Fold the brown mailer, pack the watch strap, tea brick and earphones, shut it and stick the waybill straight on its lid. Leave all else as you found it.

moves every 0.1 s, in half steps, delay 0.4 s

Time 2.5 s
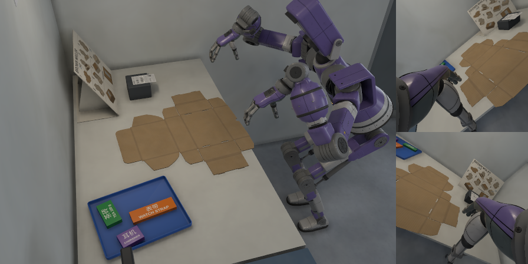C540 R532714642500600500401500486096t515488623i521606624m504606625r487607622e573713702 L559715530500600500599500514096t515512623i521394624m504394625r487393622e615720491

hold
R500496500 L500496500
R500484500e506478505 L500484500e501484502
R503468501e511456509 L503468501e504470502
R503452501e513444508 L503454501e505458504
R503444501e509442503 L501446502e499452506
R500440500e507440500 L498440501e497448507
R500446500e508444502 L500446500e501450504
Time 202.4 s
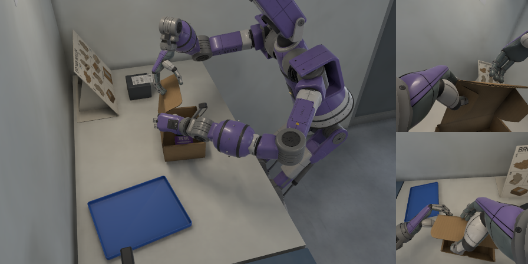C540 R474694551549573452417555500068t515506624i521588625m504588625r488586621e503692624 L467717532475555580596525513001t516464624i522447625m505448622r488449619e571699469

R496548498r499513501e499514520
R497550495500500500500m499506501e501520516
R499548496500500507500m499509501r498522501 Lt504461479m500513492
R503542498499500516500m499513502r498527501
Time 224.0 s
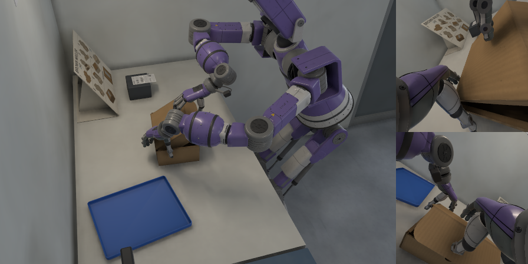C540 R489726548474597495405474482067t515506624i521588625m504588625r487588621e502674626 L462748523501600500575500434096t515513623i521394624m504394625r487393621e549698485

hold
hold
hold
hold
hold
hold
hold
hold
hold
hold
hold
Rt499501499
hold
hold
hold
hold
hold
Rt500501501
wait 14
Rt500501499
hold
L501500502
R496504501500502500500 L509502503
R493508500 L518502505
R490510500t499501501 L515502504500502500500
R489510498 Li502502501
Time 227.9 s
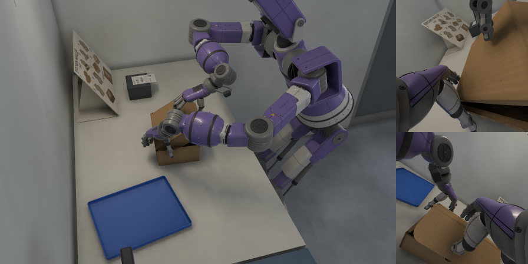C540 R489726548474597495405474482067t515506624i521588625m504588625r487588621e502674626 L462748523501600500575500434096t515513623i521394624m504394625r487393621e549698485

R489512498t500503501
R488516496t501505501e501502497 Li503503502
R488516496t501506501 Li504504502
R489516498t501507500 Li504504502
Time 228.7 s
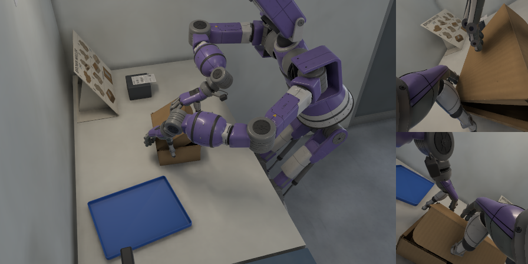C540 R486730547475597495405474483071t514502624i521588625m504588625r487588621e502676626 L464748524500600500575500434096t515513623i520392623m504394625r487393621e550698483

Li504505502
R497500499t502508501 Li503506502
Rt502508500
hold
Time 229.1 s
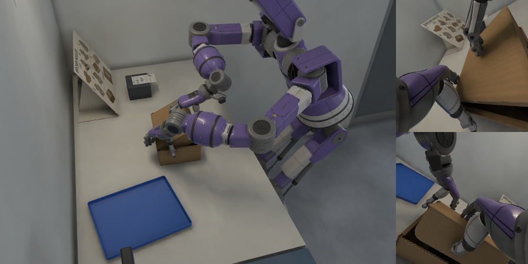C540 R485733547475597496405474483069t514504624i521588625m504588625r487588621e502678626 L464747524500600500575500434096t515513623i521393624m504394625r487393621e550698483

Rt502508500
hold
hold
hold
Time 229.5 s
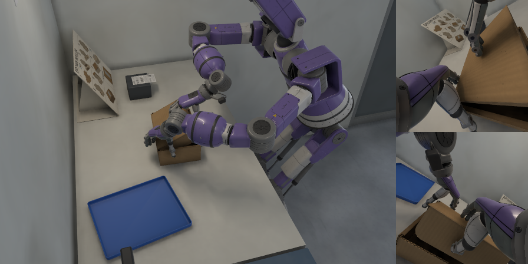C540 R485733547475597496405474483067t515506624i521588625m504588625r487588621e502678626 L464747524500600500575500434096t515513623i521394624m504394625r487393621e551698483

Li504504501
hold
Rt502506500
hold
Li503505502
Li503506502
Li503508502
Li502509502
Li502508502
Li502508502
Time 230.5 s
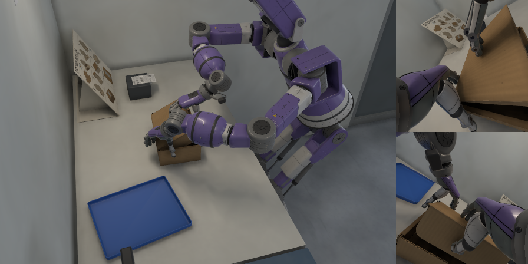C540 R485733547475597496405474483067t515506624i521588625m504588625r487588621e502678626 L464747524500600500575500434096t515512623i521395624m504394625r487393621e551698483

Li502509502
Li502509502
Rt502505501 Li502509502
hold
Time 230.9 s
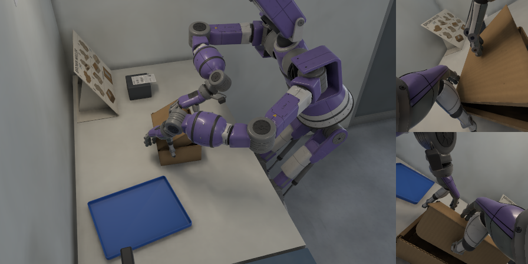C540 R485733547475597496405474483067t515506624i521588625m504588625r487588621e502678626 L464747524500600500575500434096t515512623i521399625m504394625r487393621e550698483

hold
hold
Rt502506500 Li501506502
hold
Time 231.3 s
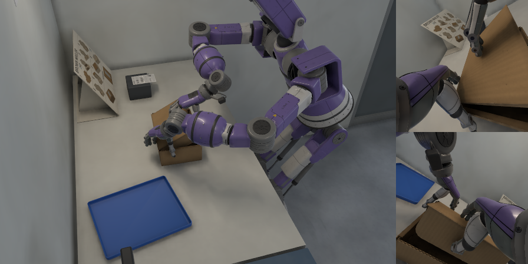C540 R485733547475597496405474483068t515505625i521588625m504588625r487588621e502678626 L464747524500600501575500434096t515512623i521403626m504394625r487393621e550698483

Li501506501
hold
R500504500499500506500 L506506501i502505501
R504512502498500508500 L510506500497500499500i502503501
R509520503498498511500t501506500 L513506501
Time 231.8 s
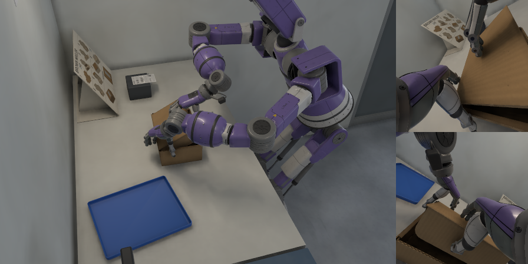C540 R485733547475597496405474483068t515505625i521588625m504588625r487588621e502678626 L464747524500600501575500434096t515512623i521403627m504394625r487393621e550698483

R514520503498498511500 L510506500500500500500
R511518502499500503500 Li502505501
R502516499503500486500 L504506502
R492512496505500475500e498492508 Li502504501
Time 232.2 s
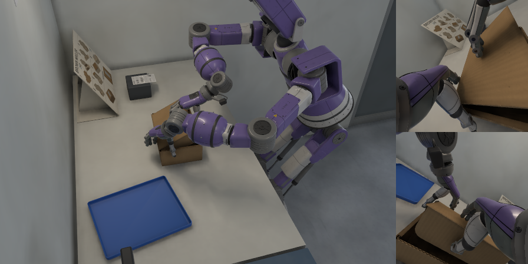C540 R486735548471595495406470483068t516506625i521588625m504588625r487588621e502679626 L465747524500600500576500435096t515512623i521401626m504394625r487393621e551698482

R491512497506500467500
R492514498507500464500t500506500
R490516500507500464500m501498501
R490518500504500471500
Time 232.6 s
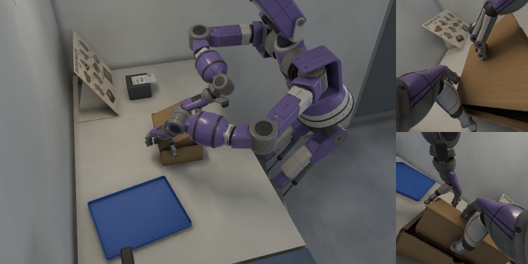C540 R487737548477597496405476482069t516505624i521588625m504590625r487588621e502680626 L465747524499600501576501435096t515512623i521402626m504394625r487393621e552698482

R489522498t500510500 Li502504501
R491524497501500494500t500512501
hold
Rt500509500m500503501
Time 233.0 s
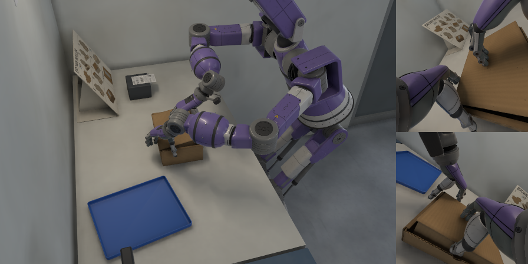C540 R486739548498600500402498481071t516501624i521588625m504587624r487588621e502680627 L466747524499600501576501435096t515512623i521401626m504394625r487393621e552698482

Li501502500
Rm500504501
hold
Rt501508500m501504501 L501504502499502498500i501502501
Rm501505501 Li501503501
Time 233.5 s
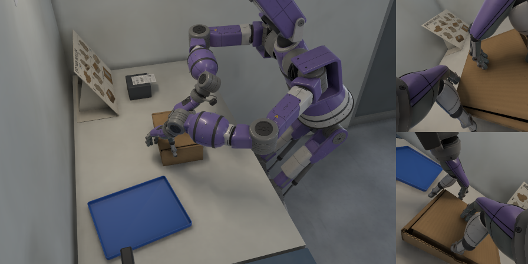C540 R485741547500600500402500481066t515506624i521588625m504586625r487588621e502681627 L466747524499600501576501435096t515512623i521402626m504394625r487393621e552698482

Rt501507500
hold
Rm500506501 Li502503501
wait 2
Rm500506501
hold
Rt501506501m500507502
hold
Li502503500
Rt502505500
Li502502500
Li502503501
Li502504502
hold
Rt502505500m500506500 Li502504501
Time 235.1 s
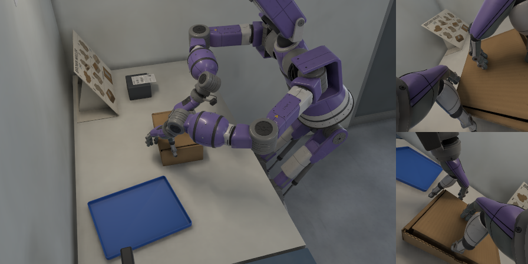C540 R485741547499600500402499481067t515507625i521588625m504588626r487588621e502681627 L466747524500600500576500435096t515512623i521402626m504394625r487393621e552698482

hold
Rt502504499 Li502503500
hold
hold
hold
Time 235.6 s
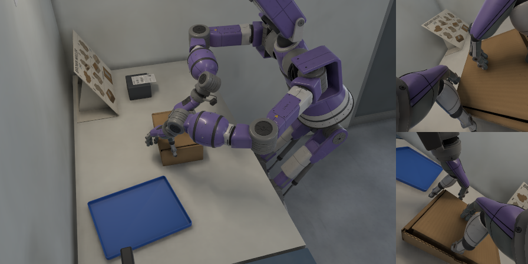C540 R485741547499600500402499481067t515506625i521588625m504588626r487588621e502681627 L466747524500600500576501435096t515512623i521402626m504394625r487393621e552698482

Rt502505501 Li501503501
Rm499504501 Li501504501
hold
Rm499503501
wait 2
Rm500502501 Li501504501
hold
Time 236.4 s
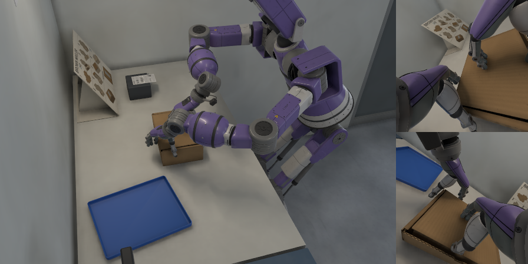C540 R485741547500600500402500481068t515506624i521588625m504589625r487588621e502681627 L466747524500600500576500435096t515512623i521403626m504394625r487393621e552698482

Li501505501
Rm500502501
Rm500501501
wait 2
Li502505501
Rm500501501
hold
Rm500500501
hold
Rm499500500
Li501505502
hold
Li501505501
Li501506501
Li502504500
Rm500500501 Li502502500
Li502499499
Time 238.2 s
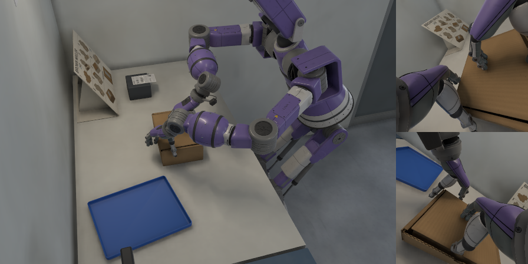C540 R485741547500600500402500481068t515505624i521588625m504589625r487588621e502681627 L465747524500600501576501435096t515512623i521402627m504394625r487393621e552698482

Li502498499
Rt502507500 Li502496499
Li503496499
Rm499499501 Li503495498
R498508501 Li502495498
hold
